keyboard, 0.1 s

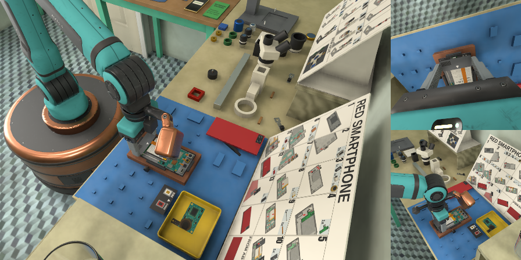R -130 599 415, 0 100 0, 46 0 89, 71. Camera 639, 2 80 61, 100 -2 0

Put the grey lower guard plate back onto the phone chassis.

> z14
